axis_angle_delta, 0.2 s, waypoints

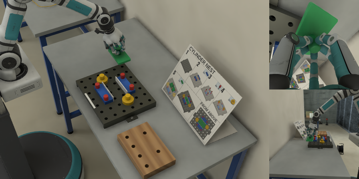R 614 -103 155, 31 -3 -95, 83 -47 29, 21, tips 0 -19 146, 17 -6 146, 11 15 146, -11 14 146, -17 -6 146. Base. Camera -126 -1420 1372, 38 59 -71, 84 -54 0

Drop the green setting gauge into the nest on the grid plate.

position: -6.3 -8.0 0.1; rotation: -0.57 0.82 -0.05 0.3; gripper: 0.7; thumb: 0.0 1.4 -0.7; index: -2.0 0.7 -1.2; middle: -1.2 -1.6 -1.0; ring: 1.3 -1.7 -1.2; little: 2.1 0.5 -1.2
base: 0.0 -0.1 0.0
